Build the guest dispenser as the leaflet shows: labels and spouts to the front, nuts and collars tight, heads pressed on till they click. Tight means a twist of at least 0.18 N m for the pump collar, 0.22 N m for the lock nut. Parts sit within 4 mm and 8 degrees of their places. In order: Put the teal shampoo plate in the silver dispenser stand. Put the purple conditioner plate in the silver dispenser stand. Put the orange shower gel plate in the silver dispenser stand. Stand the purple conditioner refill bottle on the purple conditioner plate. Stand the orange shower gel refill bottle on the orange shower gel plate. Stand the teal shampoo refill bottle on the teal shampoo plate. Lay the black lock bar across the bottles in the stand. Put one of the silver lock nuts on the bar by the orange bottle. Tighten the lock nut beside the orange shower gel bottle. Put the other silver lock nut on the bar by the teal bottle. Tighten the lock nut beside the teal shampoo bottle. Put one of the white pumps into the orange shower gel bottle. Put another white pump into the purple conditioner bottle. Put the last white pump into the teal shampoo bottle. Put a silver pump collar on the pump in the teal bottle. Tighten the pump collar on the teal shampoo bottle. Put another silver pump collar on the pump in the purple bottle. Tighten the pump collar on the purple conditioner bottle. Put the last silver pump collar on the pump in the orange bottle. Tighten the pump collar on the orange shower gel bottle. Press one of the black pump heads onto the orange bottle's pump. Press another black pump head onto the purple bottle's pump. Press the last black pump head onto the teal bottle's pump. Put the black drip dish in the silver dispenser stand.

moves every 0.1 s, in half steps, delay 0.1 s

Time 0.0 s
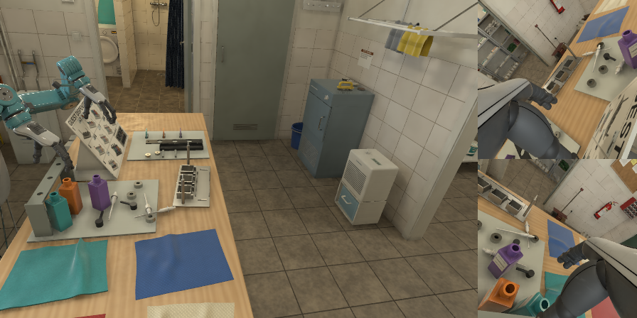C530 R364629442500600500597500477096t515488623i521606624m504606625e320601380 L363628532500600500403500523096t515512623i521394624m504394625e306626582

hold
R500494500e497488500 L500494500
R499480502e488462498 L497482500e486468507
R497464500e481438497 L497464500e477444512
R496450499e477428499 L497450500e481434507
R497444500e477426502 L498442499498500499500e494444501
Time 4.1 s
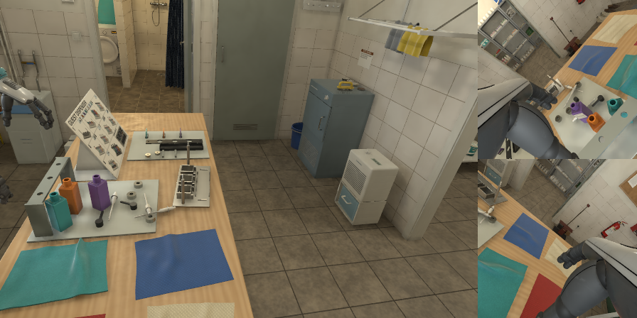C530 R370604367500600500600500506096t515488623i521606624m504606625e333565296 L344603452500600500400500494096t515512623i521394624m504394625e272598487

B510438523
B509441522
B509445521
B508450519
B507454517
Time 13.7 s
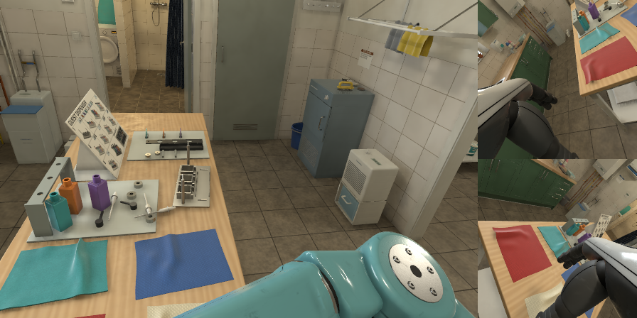C530 R461604281500600500436500577096t515488623i521606624m504606625e541565295 L408603209500600500564500424096t515512623i521394624m504394625e423598132

B503433552
B503431554
B503430556
B503429556
B503428557
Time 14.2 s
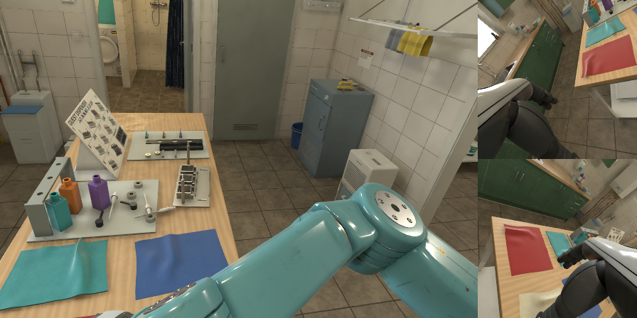C530 R472604288500600500421500561096t515488623i521606624m504606625e547565318 L435603206500600500579500439096t515512623i521394624m504394625e465598135

B503428558
B504427558
B504427557
B503427558
B503427558
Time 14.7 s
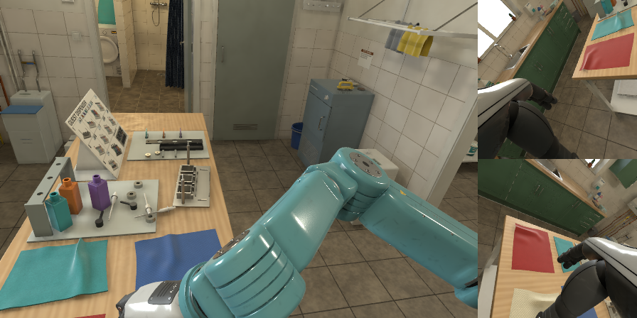C530 R481604298500600500409500542096t515488623i521606624m504606625e547565343 L463603210500600500591500458096t515512623i521394624m504394625e508598147

B503427557
B503428556
B503429556
B503430555
B503432554
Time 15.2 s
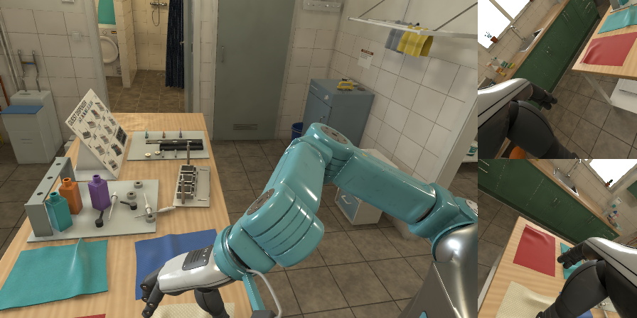C530 R488604309500600500402500521096t515488623i521606624m504606625e542565368 L490603220500600500598500479096t515512623i521394624m504394625e548598168

B503434553
B503436551
B502438549
B502440547
B502442546
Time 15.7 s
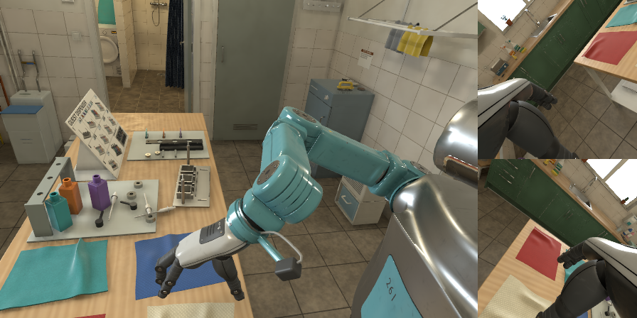C530 R492604320500600500400500501096t515488623i521606624m504606625e533565390 L511603233500600500600500499096t515512623i521394624m504394625e579598194

B502445544
B502448541
B501451538
B501454536
B501458533
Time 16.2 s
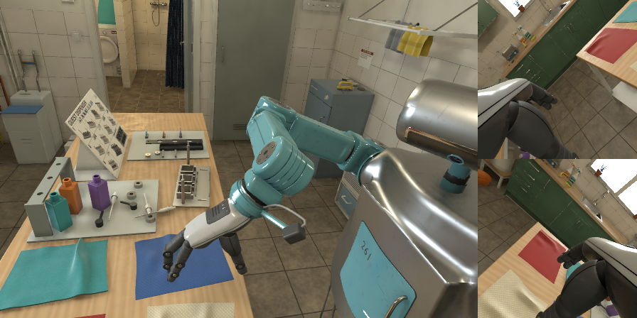C530 R493604330500600500401500485096t515488623i521606624m504606625e522565405 L527603247500600500599500515096t515512623i521394624m504394625e600598221

B501461531
B501465528
B500469525
B500473521
B500476518
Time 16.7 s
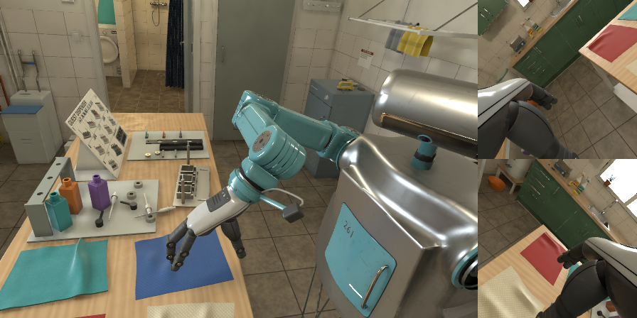C530 R493604337500600500403500474096t515488623i521606624m504606625e513565415 L536603258500600500597500526096t515512623i521394624m504394625e612598241

B500480516
B500485513
B500489509
B500493505
hold
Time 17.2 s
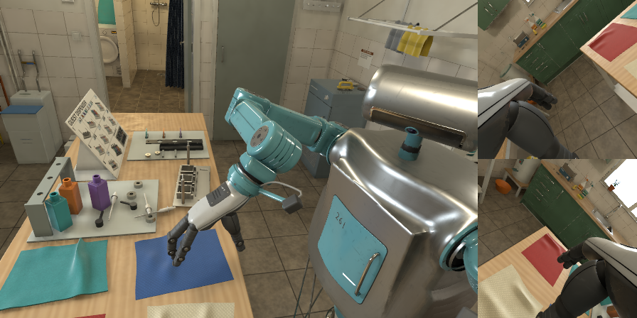C530 R493604339500600500405500469096t515488623i521606624m504606625e509565420 L539603263500600500595500531096t515512623i521394624m504394625e617598251

B499497501
B498493503
B497487506
B495481508
B493475510
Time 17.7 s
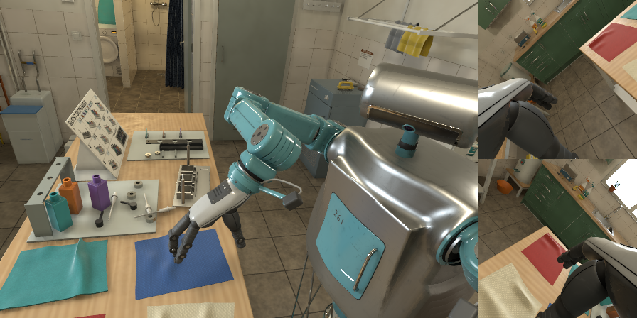C530 R493604342500600500405500468096t515488623i521606624m504606625e508565422 L541603266500600500595500532096t515512623i521394624m504394625e618598255

B492470513
B491465515
B490461516
B489456518
B488452520
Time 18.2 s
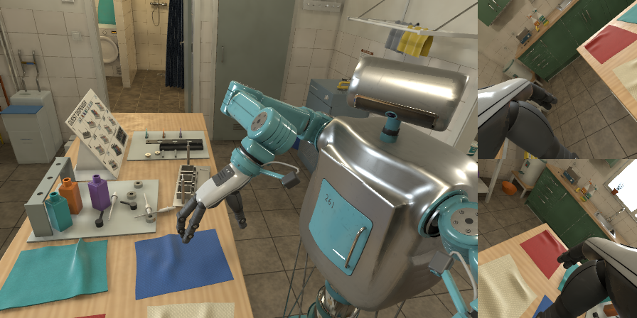C530 R494604355500600500407500463096t515488623i521606624m504606625e505565435 L546603282500600500593500537096t515512623i521394624m504394625e624598273

B487448522
B486445524
B485442525
B485439526
B484436527
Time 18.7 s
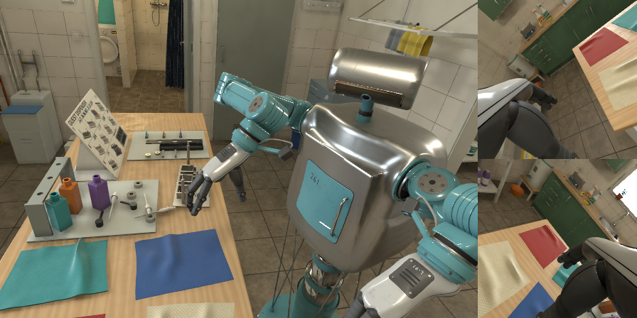C530 R495604377500600500411500455096t515488623i521606624m504606625e499565456 L553603309500600500589500545096t515512623i521394624m504394625e631598306

B484434528
B484432529
B483431529
B483431529
B483431529
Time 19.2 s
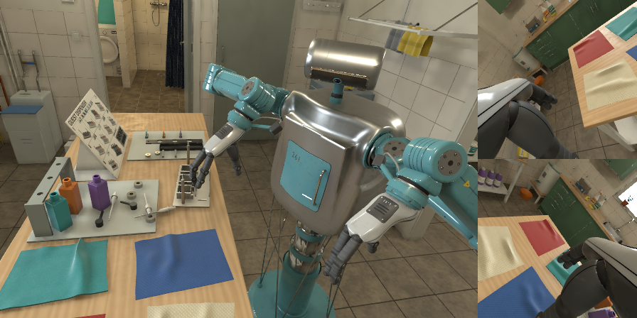C530 R493604403500600500416500445096t515488623i521606624m504606625e488565482 L558603342500600500583500555096t515512623i521394624m504394625e636598347

B483431529
B483431529
B483432529
B484434528
B484437527
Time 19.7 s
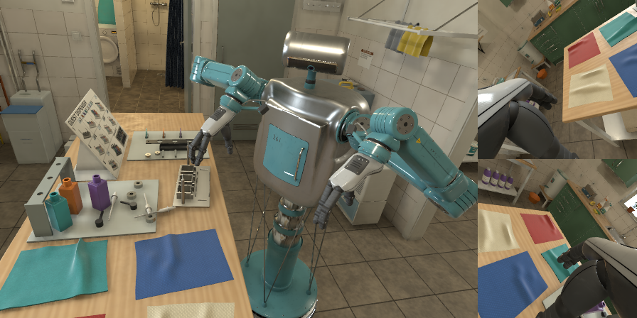C530 R488604430500600500423500436096t515488623i521606624m504606625e474565508 L560603377500600500577500564096t515512623i521394624m504394625e637598391

B485439526
B486442524
B486445523
B487449522
B488453520
